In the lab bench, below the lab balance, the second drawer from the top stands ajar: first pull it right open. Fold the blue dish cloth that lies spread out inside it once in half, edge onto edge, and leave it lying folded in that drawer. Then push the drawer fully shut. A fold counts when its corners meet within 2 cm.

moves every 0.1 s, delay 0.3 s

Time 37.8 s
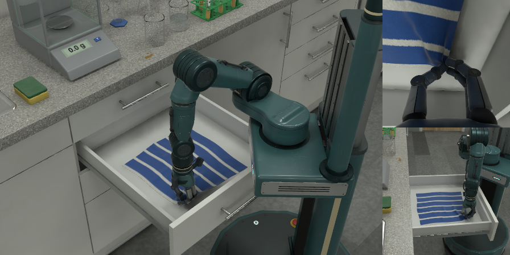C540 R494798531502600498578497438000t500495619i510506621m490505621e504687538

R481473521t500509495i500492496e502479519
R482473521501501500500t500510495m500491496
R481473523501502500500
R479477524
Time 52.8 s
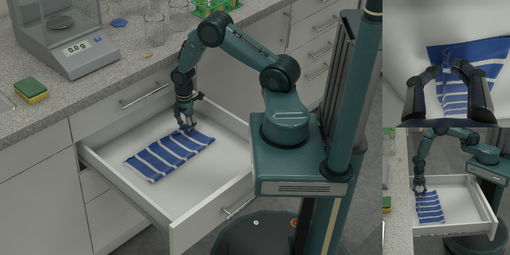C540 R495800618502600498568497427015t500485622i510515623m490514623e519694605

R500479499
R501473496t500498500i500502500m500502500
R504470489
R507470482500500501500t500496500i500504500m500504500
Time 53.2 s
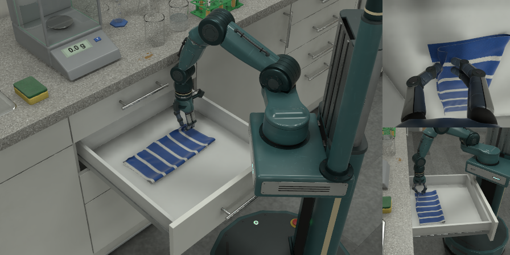C540 R495797618502600498568497427016t500484622i510515623m490514623e520692604

R508474479
R508479479i500503500m500503500
R506485484501500500500
R504491490
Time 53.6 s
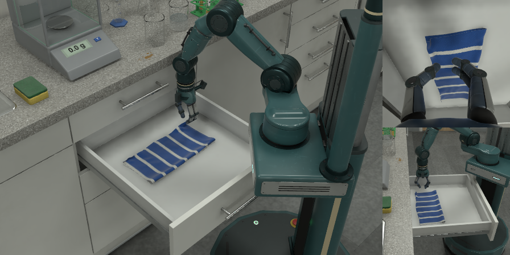C540 R497784612501600498568498427021t500482622i510517623m490517623e526681600

R502496495
hold
hold
hold
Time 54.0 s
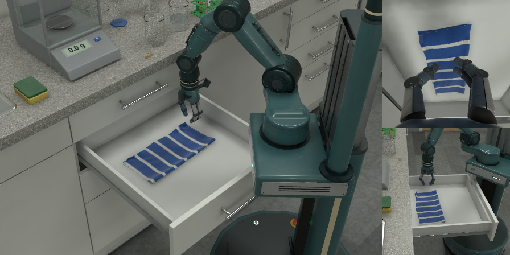C540 R500778607501600500568499427025t500480622i510519623m490519623e530675594

R500504503501499501500t500502500i500498500m500499500
R500510508502499502500t500506498i500495498m500496499
R500516513502499503500t500505500i500494500m500495500
R499521517503499503500t500504500
R499523518504499504500t500503501i500496501m500496501
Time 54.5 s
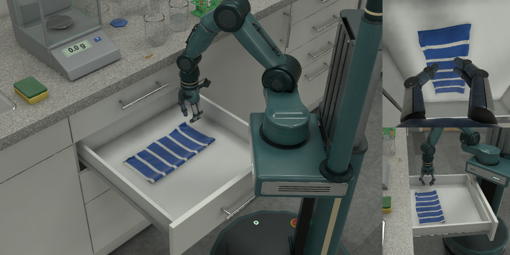C540 R500779607500600500568500427024t500480622i510519623m490519623e530675595

R499522517504499504500t500504500i500495500m500496500e498519511
R498520513503499503500t500504500i500494500m500495500
R497518509t500504500i500494500m500495500
R495516507t500504500i500494500m500495500
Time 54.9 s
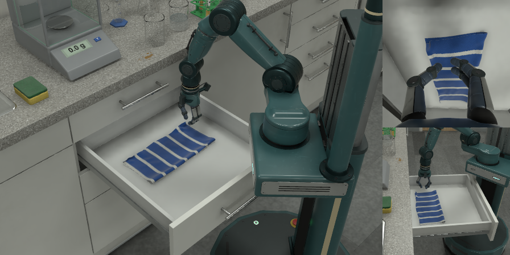C540 R499788614496600504569506428014t500486622i510514623m490514623e527681599

R494515507501500500500t500504500i500494500m500495500
R493511508t500504501m500495500
R491506509t500504501m500495500
R490504509t500503499i500497499m500497499
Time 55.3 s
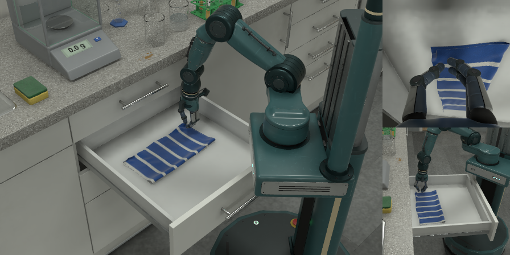C540 R497796619493600506570509429003t500491622i510507624m490509623e525689603

R492504508t500508496i500493497m500493497
R494505506t500513492i500487494m500489495
R497506503t500515491i500486493m500488494
R499504501t500514493
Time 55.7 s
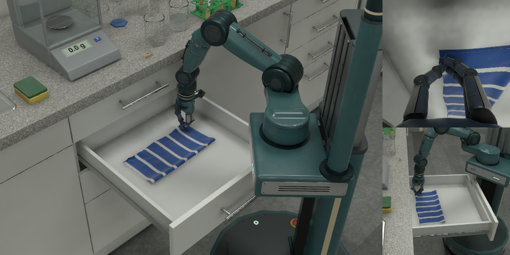C540 R494800623493600506570509429000t500495623i510504624m490504623e522693606

Rt500513493m500491495
hold
R500499499
R501493499
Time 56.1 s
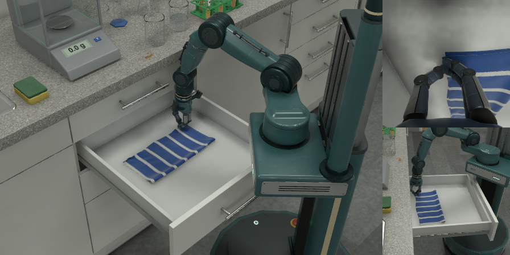C540 R492803625493600507570509429000t500498620i510499622m490501622e520696607

R502485498
R503478496i500489495
R504472492
R507469483499500499500
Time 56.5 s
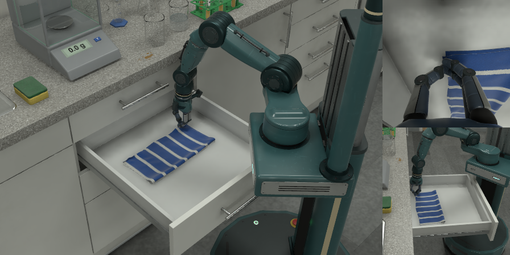C540 R492801625493600507570510429000t500498621i510499622m490501622e521695607

R510469475498500498500t500509495i500494496m500494497
R510472473498500498500t500508496
R509475475498500498500
R507482481498500498500t500510494i500491495m500492496
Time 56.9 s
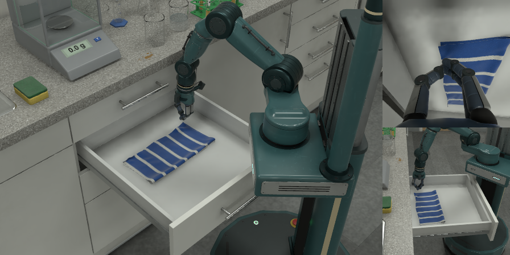C540 R494788620494600506570509429000t500498621i510499623m490501622e525685602

R504489489t500511494
R502495495
Rt500511494m500491496
hold
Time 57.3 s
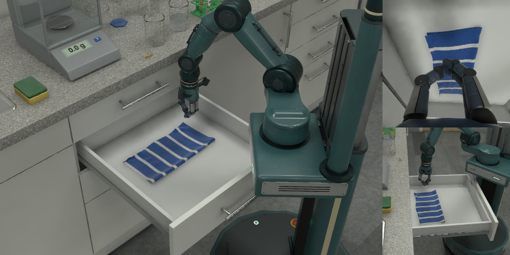C540 R498779611496600504570506429000t500498621i510500622m490501622e530676596

Rt500510494m500492496
Rt500509495i500492496
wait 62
R500498493501500500500
R501497485502500501500
R501496476503501502500
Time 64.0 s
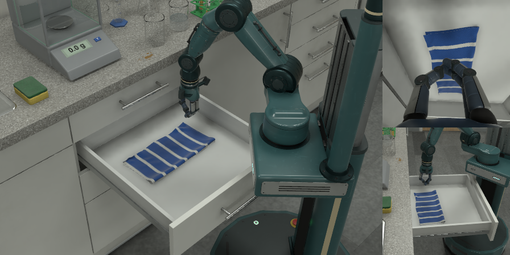C540 R498778610496600503570505429000t500499621i510500622m490501622e531675595

R502495468505501502500
R502493459507501502500e507491470
R502492452507502503500
R502491449508502503500
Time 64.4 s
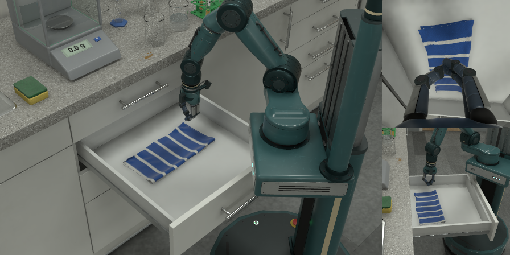C540 R499777603494600507569509428000t500499621i510500622m490501622e532673591

R503492448508502503500
R502492447508502504500e510499465
R502492447508502504500e505501465
R503493447508502504500e497500465
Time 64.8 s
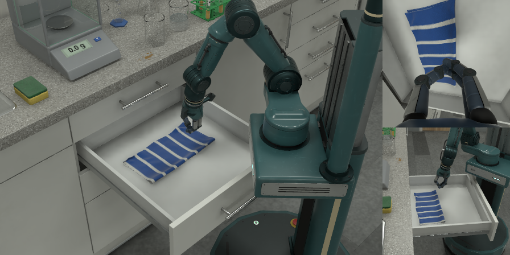C540 R500773582490598520568521429000t500499621i510500622m490501622e535669576

R502495447509502504500e489502462
R502495447510502505500e486504458
R502496447511503505500e484506454
R502496447511503506500e484510450
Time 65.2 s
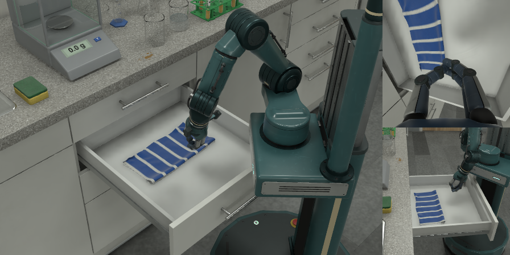C540 R501770559484593533564535431000t500499621i510500622m490501622e537669561

R502497447512502506500e488514449
R503497447512502506500
R503497447512502506500
R503498447512502506500
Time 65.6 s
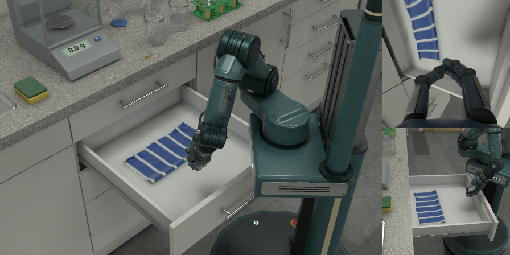C540 R502768536477584549557552437000t500499621i510500622m490501622e531672541

R505500449511501506500
R512508453509501505500
R520518459506501504500
R523528470503500502500
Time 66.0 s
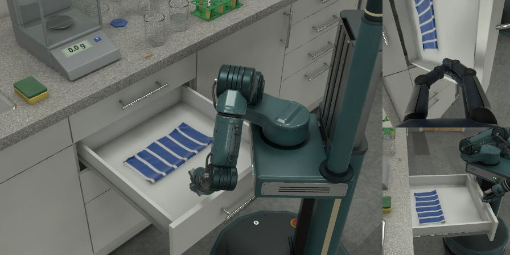C540 R504767512472571564550568446000t500499621i510500622m490501622e528682517

R522536482e511532476
R514539495
R505538506
R496527512
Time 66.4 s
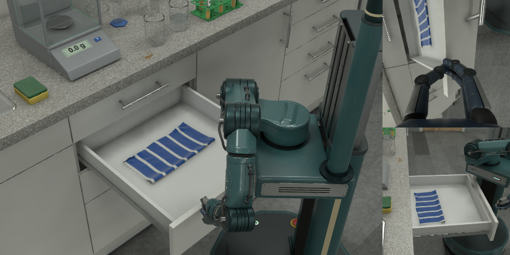C540 R512776496469564570546575452000t500499621i510500622m490501622e531696498

R490514514
R487505516
R485501518
R481499522
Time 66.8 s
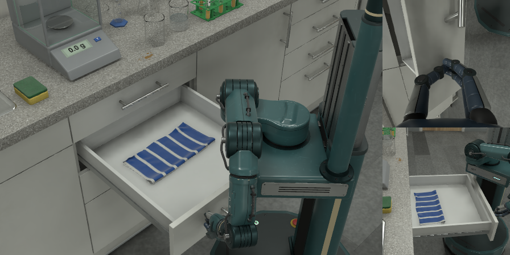C540 R513790499469564570546575452000t500499621i510500622m490501622e533707493

R475500529t500508496i500491496m500493497
R469500535t500503498i500495498m500496498
R465500539t500502499m500497499e479496526
R464500542i500495498
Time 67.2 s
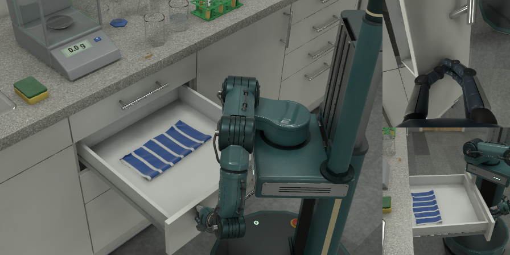C540 R506791506469565570546574451000t500499620i510500622m490502622e528706498

R464500542
R464499541t500503499i500497498
R463499541t500502499i500495498
R463500542
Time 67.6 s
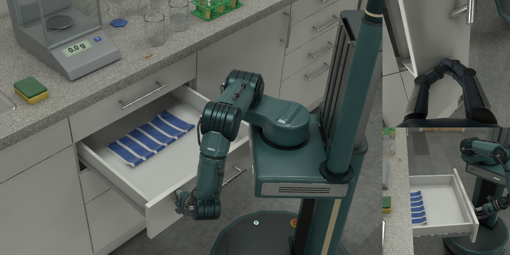C540 R491791522470565570546574451000t500499620i510501623m490503622e519704508

R464500542
R464500541i500497498
R464500541i500495498
R464499541e483505534
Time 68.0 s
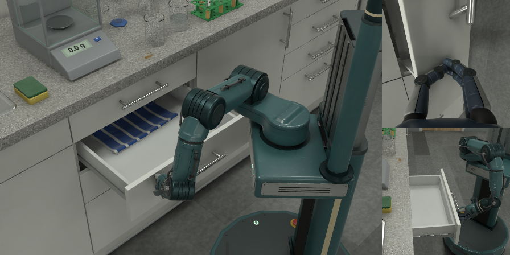C540 R475791539470565570546574451000t500499620i510502623m490503623e509703519

R464499541
R464499542
R465500541
R467500538
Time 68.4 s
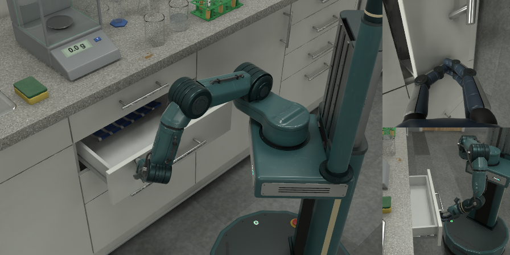C540 R459791556470565570547574451000t500499620i510502623m490503623e500704533

R470499534i500497498
R475499529i500496498
R479499525i500497498
R481499522t500503499i500496498
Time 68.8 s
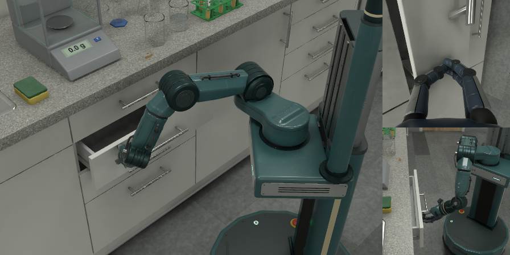C540 R444791572470565570547574451000t500498620i510501623m490503622e493707545

R483499521t500502499i500494498
R487499516
R491499511
R496499506i500497498
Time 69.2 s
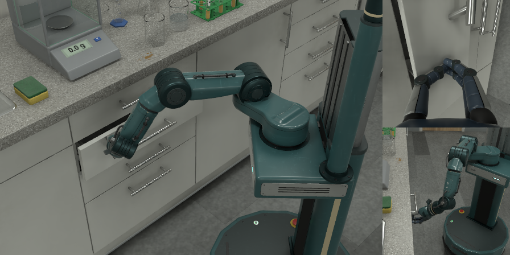C540 R434791582470565570546574451000t500499620i510502623m490503623e488710552

Rt500503499i500497498
Rt500505498i500496497m500496498
Rt500507497i500495497m500495498
Ri500494497m500494498
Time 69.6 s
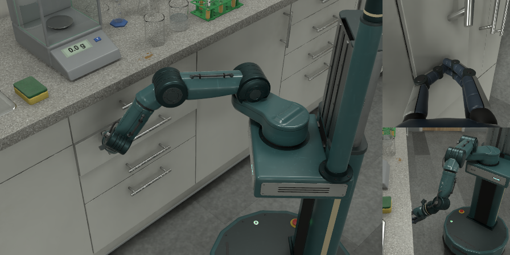C540 R431791586470565570546574451000t500497621i510501623m490502622e486712555

Rt500507496m500494497
hold
Rt500507496m500494497
Rt500509495i500492496m500493496
Rt500510494i500491495m500492495
Rt500511494i500490495m500491496
Rt500511494i500490495m500491496
R500500501t500511494
R499500503t500510495i500491496m500492496
R497499504t500509495i500492496m500493496
R497499504t500508496i500493497m500494497
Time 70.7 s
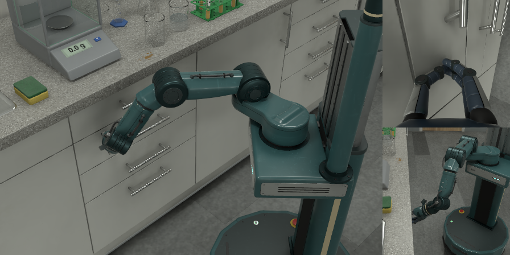C540 R431791586469565570546574452000t500499620i510500622m490501622e486712555

R497499504t500507496i500494496
R497499505m500494497
R497499505t500510494i500489495m500492496
R495500506t500506497i500492497m500494497
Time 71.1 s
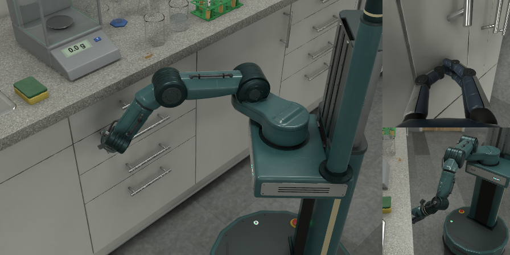C540 R429791587470565570546574451000t500499620i510500622m490501622e486713556

R501500500t500501499i500496499m500497499
hold
R501501501t500501499i500498498
Rt500502499i500496498
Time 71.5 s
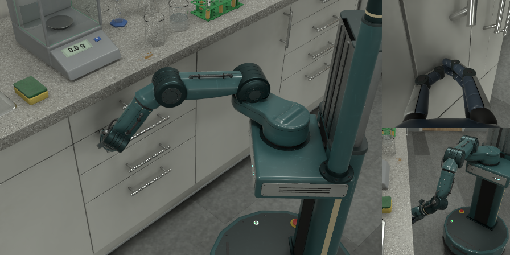C540 R429791588470565570547574452000t500500620i510500622m490503622e485713557

hold
hold
R504500496
R509499491t500498501i500500499m500501500
R516498484t500491502i500510501m500509501
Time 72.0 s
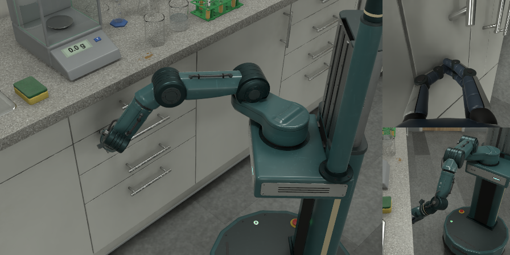C540 R429791588469565570546574452000t500498620i510501623m490502622e485713556

R522495478t500494502i500507501m500506501
R526488473t500487501i500514501m500513501
R527482471t500496500i500505500m500504500
R524481475t500490500i500511500m500510500
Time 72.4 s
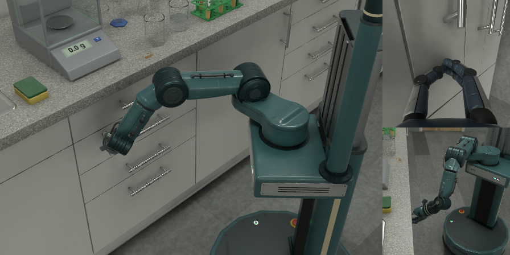C540 R432791584469565570546574452000t500496621i510502622m490504622e487711554

R519483480t500497500i500503500m500503500
R514488486t500489500i500511500m500511500
R509493492t500484500i500516500m500516500
R504497496t500477500i500524500m500523500
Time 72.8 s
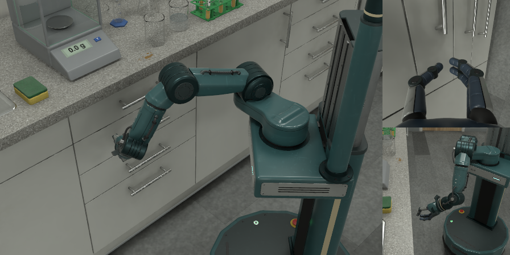C540 R444785573469565570546574452012t500486622i510513623m490513623e493702547

Rt500476500i500524500m500524500
R501499500
R501499501
Ri500504499
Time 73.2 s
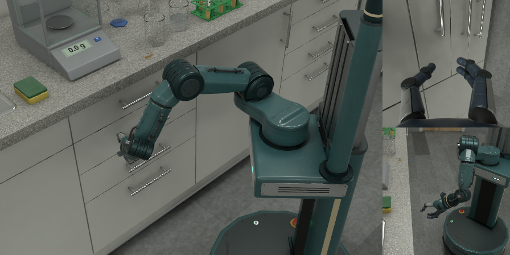C540 R448781568469565570546574452044t500470623i510529624m490529623e496698544

hold
hold
hold
hold
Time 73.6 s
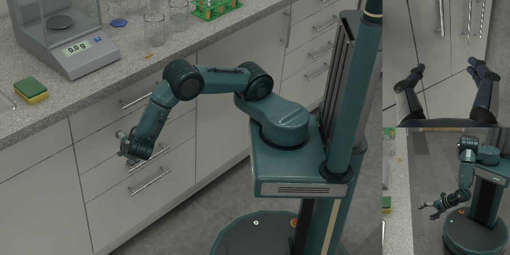C540 R448781568469565570546574452077t500454623i510545624m490545623e496698544

hold
hold
hold
hold
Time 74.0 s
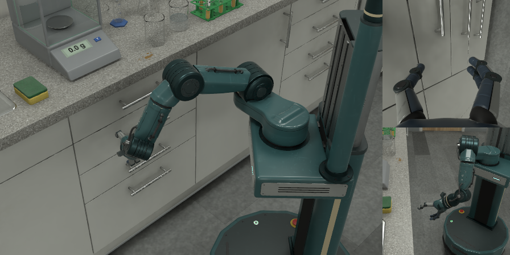C540 R448781568469565570546574452078t500453623i510546623m490545623e496698544

hold
hold
hold
hold
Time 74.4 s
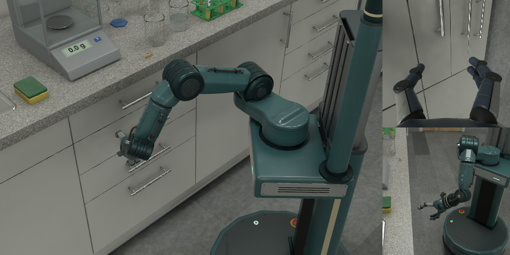C540 R448781568469565570546574452078t500453623i510546623m490545623e496698544

done
